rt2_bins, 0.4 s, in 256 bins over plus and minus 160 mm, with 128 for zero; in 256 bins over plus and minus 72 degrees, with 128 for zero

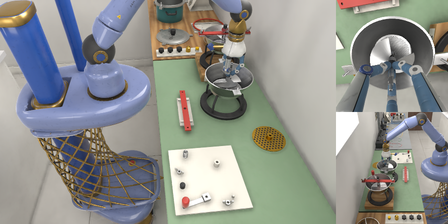R 564 37 180, 1 -2 -100, 64 77 -1, 5, tips 0 -11 146, 8 4 146, -10 6 146. Base. Camera 234 -757 755, 6 71 -70, 100 -9 -1

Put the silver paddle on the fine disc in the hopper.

0 129 128 127 128 128 128 250 128 128 128 128 128 128 128 128 128 128 128 128
